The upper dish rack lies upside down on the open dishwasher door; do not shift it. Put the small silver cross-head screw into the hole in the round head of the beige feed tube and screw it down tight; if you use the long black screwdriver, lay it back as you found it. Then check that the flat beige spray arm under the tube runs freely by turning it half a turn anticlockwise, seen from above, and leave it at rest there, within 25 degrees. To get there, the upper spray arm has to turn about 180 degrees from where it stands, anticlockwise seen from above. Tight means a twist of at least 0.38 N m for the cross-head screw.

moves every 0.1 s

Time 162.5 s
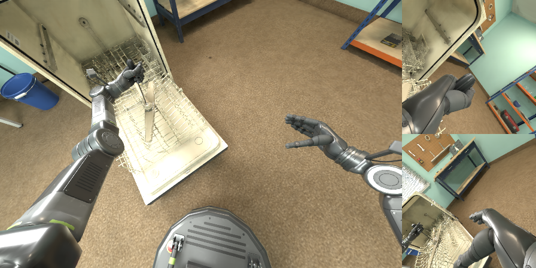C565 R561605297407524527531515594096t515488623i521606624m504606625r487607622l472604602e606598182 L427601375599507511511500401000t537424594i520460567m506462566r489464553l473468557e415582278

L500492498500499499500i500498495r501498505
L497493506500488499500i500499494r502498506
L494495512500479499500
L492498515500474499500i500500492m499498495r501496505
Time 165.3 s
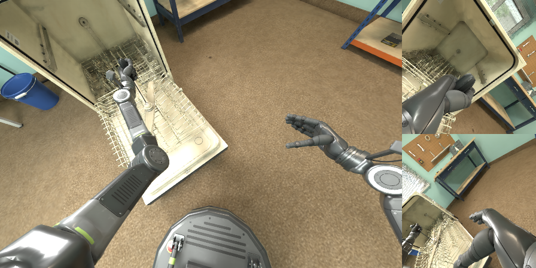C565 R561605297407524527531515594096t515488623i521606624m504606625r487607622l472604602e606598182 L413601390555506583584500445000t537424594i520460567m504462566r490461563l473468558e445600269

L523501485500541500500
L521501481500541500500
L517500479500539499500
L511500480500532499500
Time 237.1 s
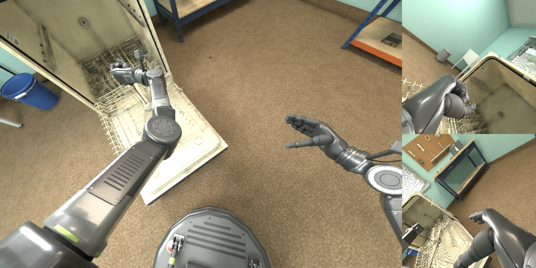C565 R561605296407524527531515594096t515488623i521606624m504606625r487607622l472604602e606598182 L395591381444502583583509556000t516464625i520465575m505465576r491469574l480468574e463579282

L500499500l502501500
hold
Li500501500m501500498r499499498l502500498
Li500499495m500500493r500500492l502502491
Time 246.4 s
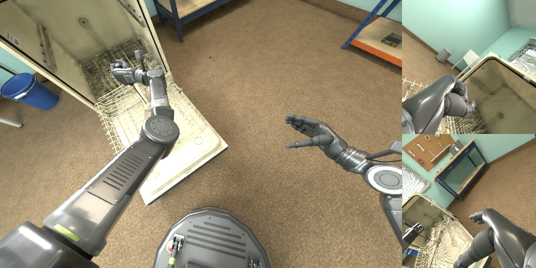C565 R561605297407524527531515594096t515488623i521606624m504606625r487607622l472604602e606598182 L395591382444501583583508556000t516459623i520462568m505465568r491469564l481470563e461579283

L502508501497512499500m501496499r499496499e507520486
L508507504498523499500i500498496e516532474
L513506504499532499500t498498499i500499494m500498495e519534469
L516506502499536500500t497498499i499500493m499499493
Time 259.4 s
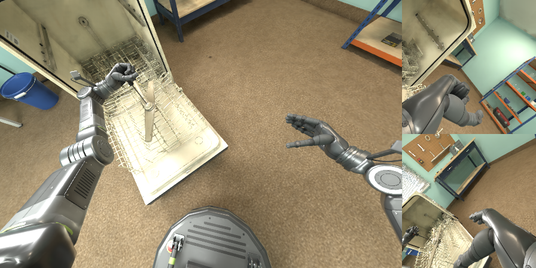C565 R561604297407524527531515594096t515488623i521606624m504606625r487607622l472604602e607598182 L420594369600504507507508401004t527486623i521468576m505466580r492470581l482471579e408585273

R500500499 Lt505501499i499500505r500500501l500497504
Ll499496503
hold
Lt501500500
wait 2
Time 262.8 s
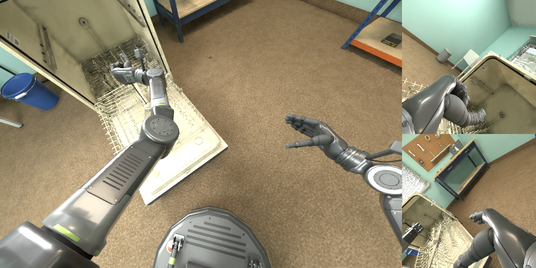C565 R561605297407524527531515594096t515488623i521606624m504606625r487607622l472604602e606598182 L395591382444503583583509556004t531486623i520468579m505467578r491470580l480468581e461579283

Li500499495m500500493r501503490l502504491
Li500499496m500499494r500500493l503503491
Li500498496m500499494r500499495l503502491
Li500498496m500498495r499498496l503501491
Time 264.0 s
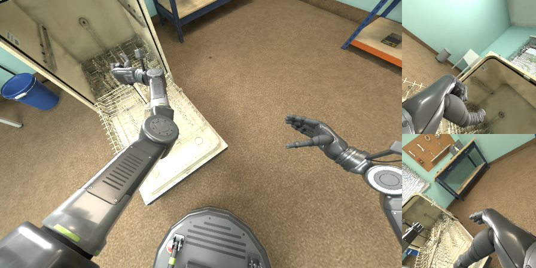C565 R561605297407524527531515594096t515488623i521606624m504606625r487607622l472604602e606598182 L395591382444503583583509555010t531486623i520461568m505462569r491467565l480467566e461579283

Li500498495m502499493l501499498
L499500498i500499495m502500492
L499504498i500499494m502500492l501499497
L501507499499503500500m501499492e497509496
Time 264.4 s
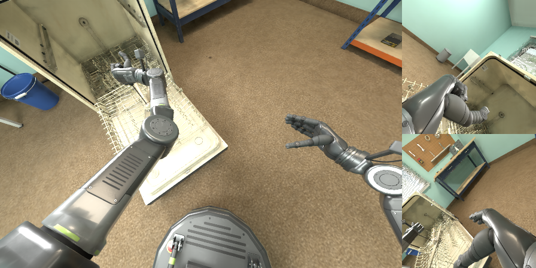C565 R561605297407524527531515594096t515488623i521606624m504606625r487607622l472604602e606598182 L394591382444502583583508556009t541486621i520462567m506463566r491467564l480467565e460579283

L505508501499513499500m499499493l500499497e508524483
L509508503499524499500m498498494e514536472
L513507503500531500500e513536468
L516506502500535501500
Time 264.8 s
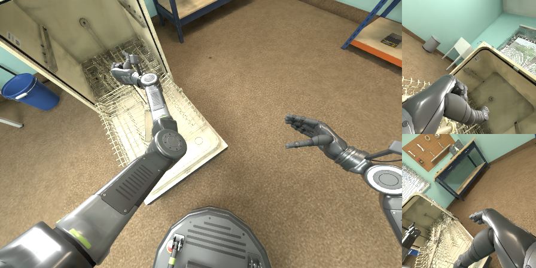C565 R561605297407523527531515594096t515488623i521606624m504606625r487607622l472604602e606598183 L398591385468503595595507532009t541486621i520462566m505464566r491467564l480467565e464589275

L517506500500538501500
L517505498501541501500
L516505495501544501500e466534478
L515504491501544501500e430547469
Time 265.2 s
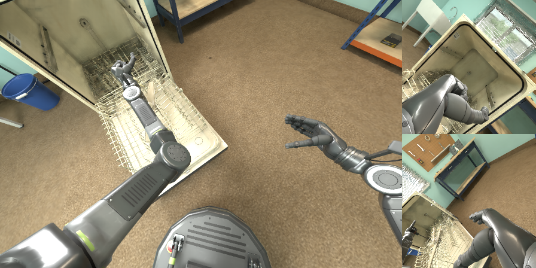C565 R561605297407523527531515594096t515488623i521606624m504606625r487607622l472604602e606598183 L407591385521503598597508479009t541486621i520462567m505464566r491467564l480467564e464596269

L514506488500545501500e400546464
L516508486500546501500
L515509484500546502500
L512509482500546502500
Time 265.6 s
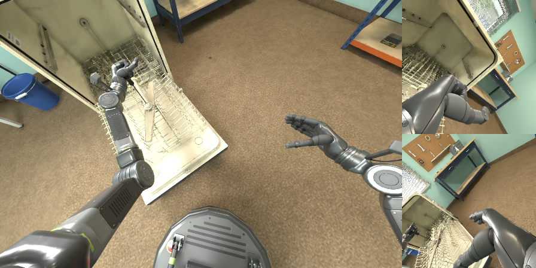C565 R561605297407524527531515594096t515488623i521606624m504606625r487607622l472604602e606598183 L416592380572503569569507428009t541486621i520461566m505464566r491467564l480467565e429606260

L509509481501544501500
L504509482501538500500
L502509484502532500500
L501509486501528500500
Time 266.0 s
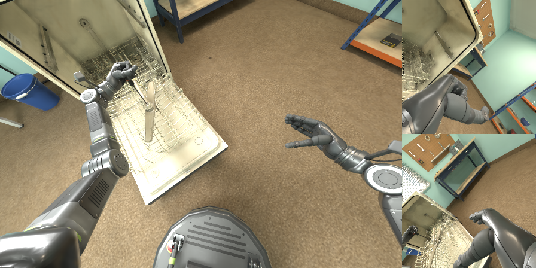C565 R561605297407524527531515594096t515488623i521606624m504606625r487607622l472604602e606599183 L420592373597503525525508403009t541486621i520462566m505464566r491467565l480467565e413595268

L500509489501521500500
hold
hold
hold
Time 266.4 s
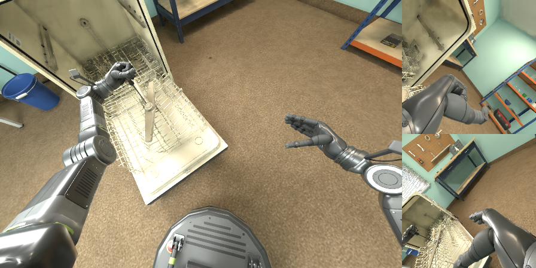C565 R561605297407523527531515594096t515488623i521606624m504606625r487607622l472604602e606599183 L420592370600503509509508401009t541486621i520462566m505464566r491467565l480467565e409586274

Lt492500501i500500501m500500501r500501501l500500501
Li500502504m500500508r500499509l499497508
Lt493500501i500502504m500499509r500499509l500497508
Li500502503m500498509r499498510l499496508
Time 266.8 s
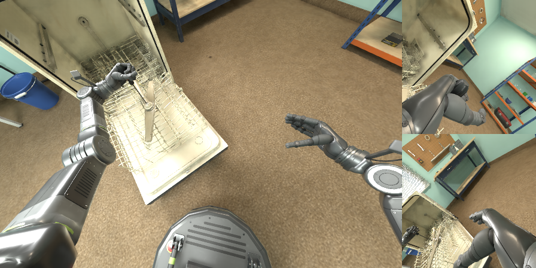C565 R561605297407524527531515594096t515488623i521606624m504606625r487607622l472604602e607598182 L420594369600504508508507401008t533486622i520463572m505464574r491467574l479465573e409585273

L500498497i500503502m500499507r499498508l500498506
Li500504501m500503503r500502504l501501503
Li499505500m500505500r501504502l502503501
Lt501500500i499502503m500505500r501504501l502503501
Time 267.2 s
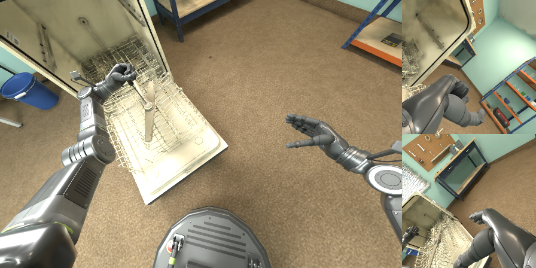C565 R561604297407524527531515594096t515488623i521606624m504606625r487607622l472604602e607598182 L420594369600503507507508401004t533486622i520468574m505467579r491469580l480466578e409585274

Li499501505m500502501r500502502l501502502
Li500500506m500499501l501500503
Lr500500501l501500504
Lt499500500
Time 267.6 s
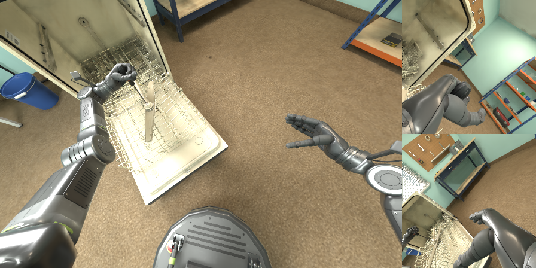C565 R561604297407524527531515594096t515488623i521606624m504606625r487607622l472604602e607598182 L420594369600503507507508401003t534486622i519469580m505467580r491470582l480467581e409585274

Li500499501
L500499501500496500500
L500498504500487500500
L500497507500479500500
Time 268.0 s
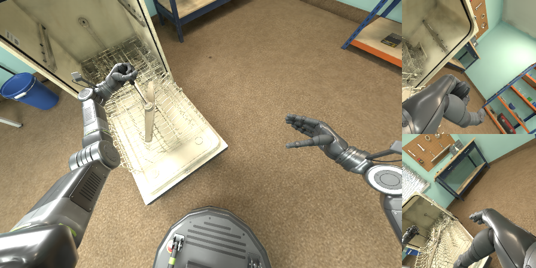C565 R561605297407524527531515594096t515488623i521606624m504606625r487607622l472604602e607598182 L420594370598504518518508402004t533486622i519468580m505467580r491470582l480467582e411589271

L499496508500476500500
L497495510500472500500
L494497513500463500500
L491498514500457500500
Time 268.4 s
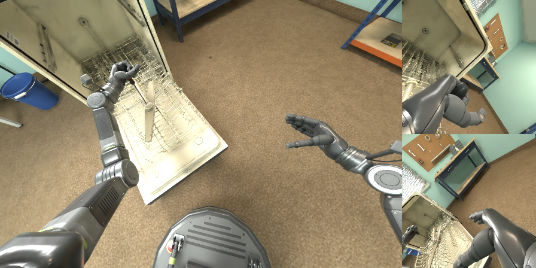C565 R561605297407524527531515594096t515488623i521606624m504606625r487607622l472604602e607598182 L417593377580505559559508420004t533486622i519468581m505467580r491470582l480467582e421604260

L489497511501458499500
L488495508502463499500
L487495507501465500500
L486496507500464500500
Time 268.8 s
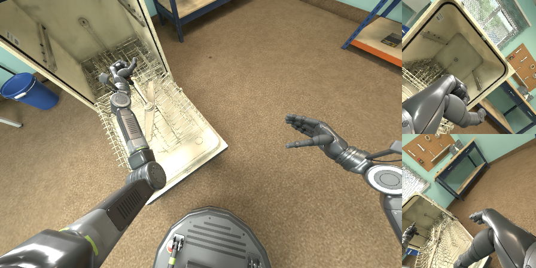C565 R561605297407524527531515594096t515488623i521606624m504606625r487607622l472604602e607598182 L410591382539503592591509460004t533486622i519468581m505467580r491470582l480467582e443608258

L486498506500463500500
L487500504500461500500
L487500503500459500500e546445536
L489500501499460499500e520453532
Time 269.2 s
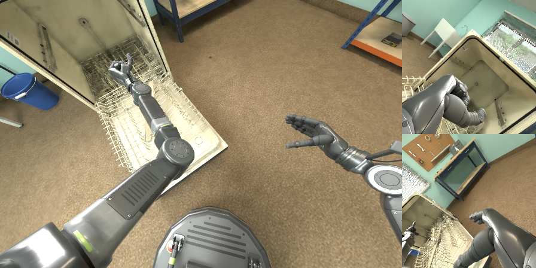C565 R561605297407524527531515594096t515488623i521606624m504606625r487607622l472604602e606598182 L400590383485501599599509514004t533486622i519468581m505467580r491470582l480467582e469591271

L489501499499464498500e495468528
L490501497499467498500e477477526
L491500497499472499500e467481525
L494499498499483499500
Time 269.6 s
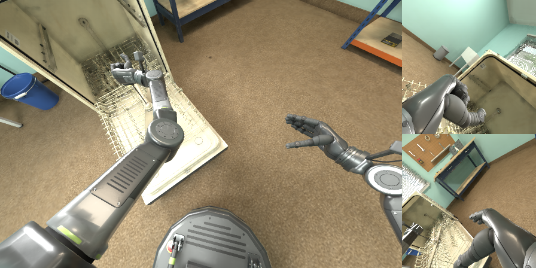C565 R561605296407524527531515594096t515488623i521606624m504606625r487607622l472604602e606598182 L395591381445502584584508554004t533486622i519468581m505467580r491470582l480467582e464580281

hold
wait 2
L500499500
hold
hold
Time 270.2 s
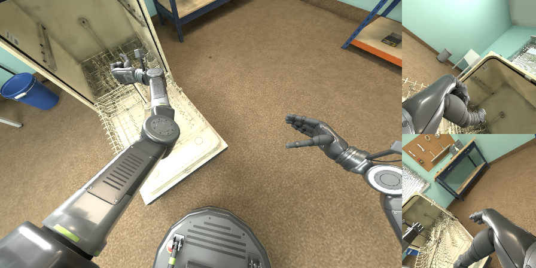C565 R561605296407524527531515594096t515488623i521606624m504606625r487607622l472604602e606598182 L395591381444503583583508556004t533486622i519468581m505467580r491470582l480467582e461579283

L499498500
hold
hold
hold
Li500499495m500500493r500502491l502503493
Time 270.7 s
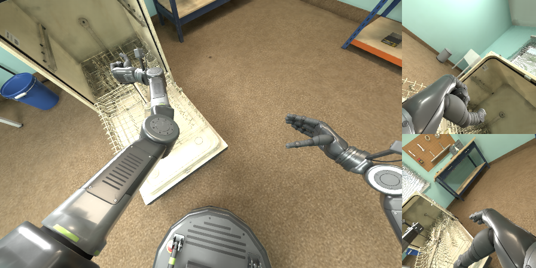C565 R561605296407524527531515594096t515488623i521606624m504606625r487607622l472604602e606598182 L395591382444503583583508556004t533486622i519468580m505467580r491470582l480467582e461578283

Lm500501492r500503489l502504491
Li500499495m500500493r500503490l502504491
Li500499496m500498495r500500493l501502492
Li500498496m500498496r500499495l501501494
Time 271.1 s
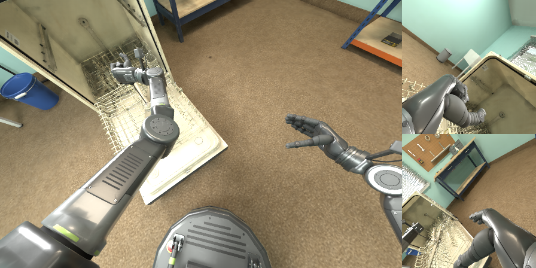C565 R561605296407524527531515594096t515488623i521606624m504606625r487607622l472604602e606598182 L395591382444503583583508556005t533486622i519466573m505466571r492472569l481472570e461578283

Li500498496m500498496r499498496l501499495
Li500498497m500498496r499497497l501499496
Li500498497m500498496r499497497l502498495
Li501498497m500498496r499497497l502499495
Li501497497m500498496r499497497l502499494
Li501497497m500498496r499497496l503499494
Li500497497l503498494
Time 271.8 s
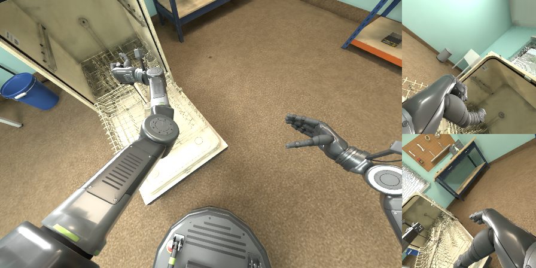C565 R561605296407524527531515594096t515488623i521606624m504606625r487607622l472604602e606598182 L395591382444502583583507556009t533486622i520461568m505464568r491469566l481470564e461578283

Li500498496m500498496l503498494
L500502499
L500506498
L501509499498506500500t509500498i500498496m500497497e501513491
L505509501498517500500e510529478
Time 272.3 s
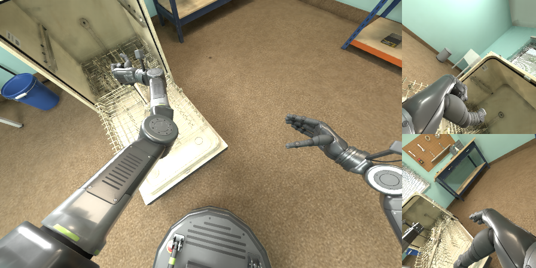C565 R561605297407524527531515594096t515488623i521606624m504606625r487607622l472604602e606598183 L395591382446502584584508554009t534486622i520461567m506463568r491469566l481470564e460580283

L509509503498526500500i500498495e513538469
L514508503499533501500m500497496
L516507501500537501500i500499494m499498495
L518506499500540501500i500499493m499498494
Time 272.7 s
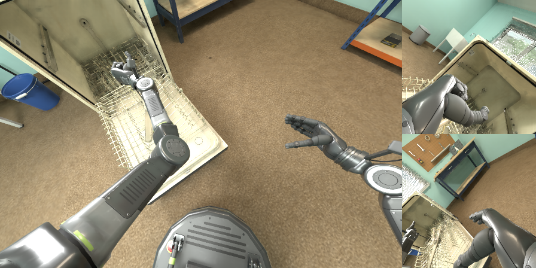C565 R561605297407523527531515594096t515488623i521606624m504606625r487607622l472604602e606598183 L401591385484503599598507516010t541486620i520460567m506462568r491469566l481470564e466591273

L518505497501542502500e484528479
L516505494501543502500e453540474
L515504492501545501500e416549466
L517506489500546501500e393540465
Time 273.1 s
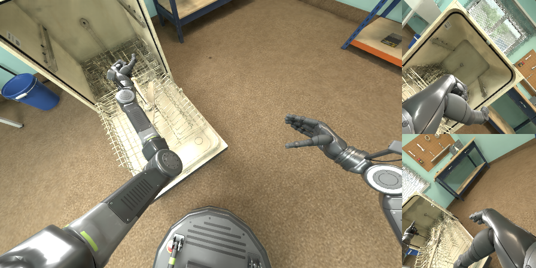C565 R561605297407524527531515594096t515488623i521606624m504606625r487607622l472604602e606598183 L410591384539502592592508461010t542486620i520460567m505462568r491469566l481470564e453603265

L517507487499546502500
L515508484500546502500
L511507482501546501500
L507507482502543501500t491500501i500498496m501498495
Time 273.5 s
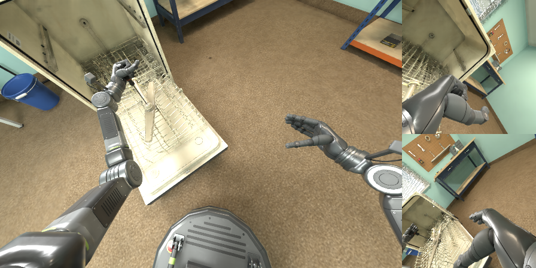C565 R561605297407524527531515594096t515488623i521606624m504606625r487607622l472604602e606598183 L419592378584504554553507416010t542486620i520460567m505462568r491469565l482470564e421603261

L503507483502536501500
L501507485502530500500i500499494m501499493
L500507486501526500500i500500493m500500492
L500507490501518500500i500500492m499500491
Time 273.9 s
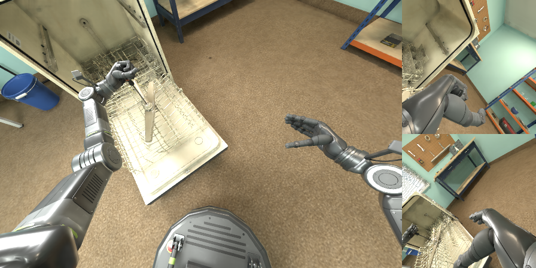C565 R561605297407524527531515594096t515488623i521606624m504606625r487607622l472604602e606598183 L420592372599503515515508401011t533486621i521459568m506462568r491469566l482470564e410589272

L499507493
hold
hold
hold
Lt509500499i500502504m500501507r500499509l502497508
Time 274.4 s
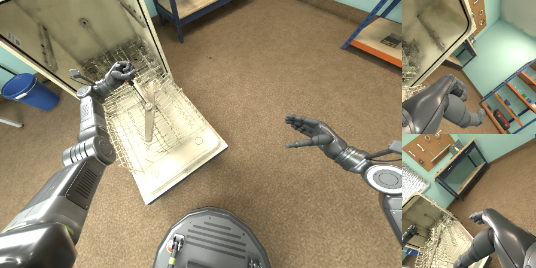C565 R561605297407523527531515594096t515488623i521606624m504606625r487607622l472604602e606598183 L420592370600503509509507401010t533486621i521460568m506462568r491469565l482470564e409586274

Lm500499509r500498510l502497509
Li500502504m500498509r499498510l502496509
Lt504503498i500502503m500499507r499501506l502498506
Lt504505498i500503502m500503502r500503502l502500503
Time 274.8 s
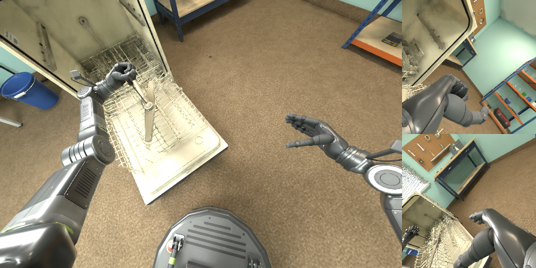C565 R561604296407524527531515594096t515488623i521606624m504606625r487607622l472604602e607598182 L420594369600503508508508401010t542487620i521462573m506461578r491467577l481468575e409585273

Lt503504499i500503502m500505501r500504501l503501502
R500500499 Lt499502500i499503502r500503502l503500503
Li499502503r500501504l502498505
Li499502504m500501501l501497506
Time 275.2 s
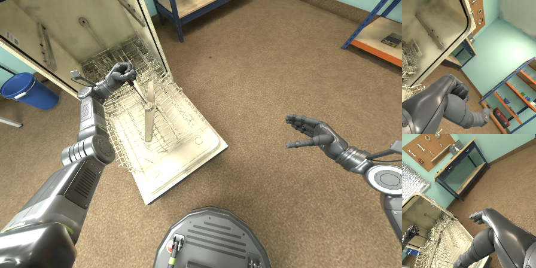C565 R561604297407524527531515594096t515488623i521606624m504606625r487607622l472604602e607598182 L421593369600503507507509401009t543490619i520466576m506466579r491470581l481469579e409585274

Lt499500501i500502504
hold
hold
L500499499
L500499500500499501500
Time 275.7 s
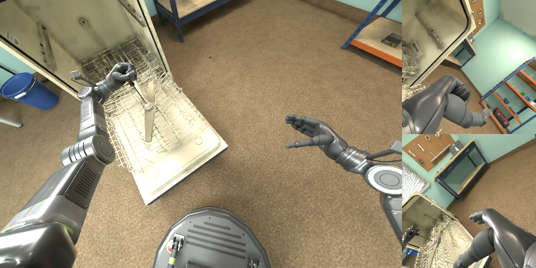C565 R561605297407524527531515594096t515488623i521606624m504606625r487607622l472604602e607598182 L421593369600503507507508401008t542491620i520468580m506467580r491470582l480467583e409585274

R501499499 L499499503500491501500
R501499499 L499498506500481500500
L499498508500476499500
L498496510500474499500
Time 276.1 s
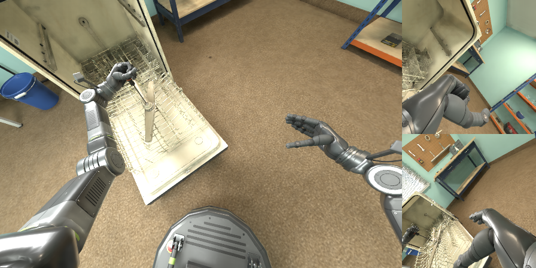C565 R561605297407524527531515594096t515488623i521606624m504606625r487607622l472604602e607598182 L420593373596504528528508404008t542491620i520468580m506467580r491470582l480467583e414596266

L495497513500466500500
L491498514500457500500
L489497511500458500500
L489495509502463500500l502499500
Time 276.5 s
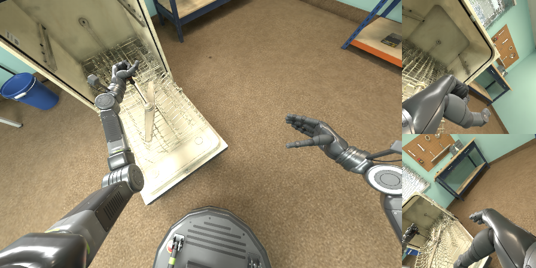C565 R561605297407524527531515594096t515488623i521606624m504606625r487607622l472604602e607598182 L415593380569505572572508431008t542491620i520468580m506467580r491470582l480467583e427608256

L488494509502466500500
L486496508501463499500
L484497506500459499500
L485499504500457500500
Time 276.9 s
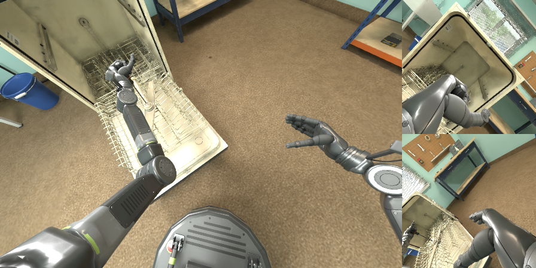C565 R561605297407524527531515594096t515488623i521606624m504606625r487607622l472604602e607598182 L406590383523502597597509476008t542491620i520468580m506467580r491470582l480467583e457602264

L488500503499458500500e553444536
L489501501499459499500e522454532
R499499499 L489502498498463498500e497468527
L489501497499467499500e478478525
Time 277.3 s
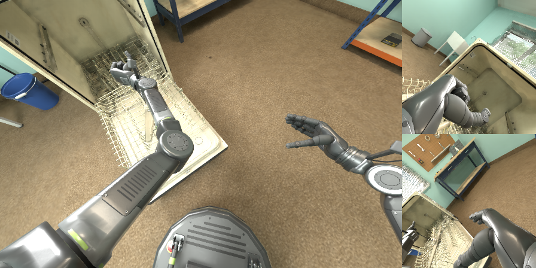C565 R561605297407524527531515594096t515488623i521606624m504606625r487607622l472604602e606598182 L399591383469502595595509531008t542491620i520468580m506467580r491470582l480467583e469585276

L489500497499471499500e466480527
L493501498499482499500e472485519
hold
hold
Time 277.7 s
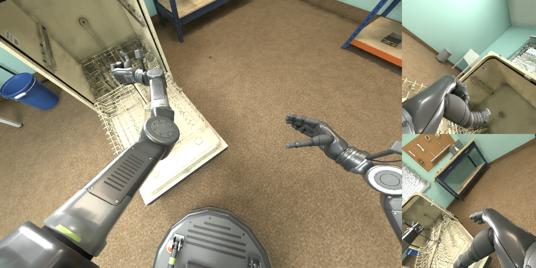C565 R561605296407524527531515594096t515488623i521606624m504606625r487607622l472604602e606598182 L395591382444503583583508556008t542491620i520468580m506467580r491470582l480467583e461580282

hold
hold
Li499499495m500501492r500503489l503504491
hold
Li500499496m500500493r500502490l503504491
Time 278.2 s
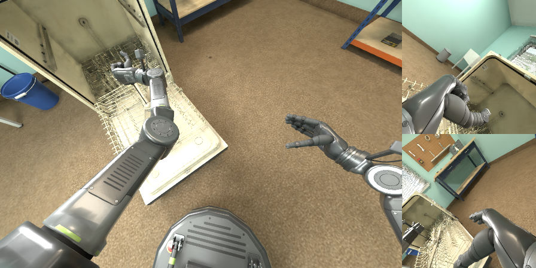C565 R561605296407524527531515594096t515488623i521606624m504606625r487607622l472604602e606598182 L395591382444503583583508555008t542491620i519467576m506467574r492472574l481470576e460579283

Li500498496m500498495r499499494l502501493
L500499499500499500500r499498495l502500494
Li500498496m500497496r499498496l502499495
L499499499500500500500i501498496m500497496r499497497l501499496
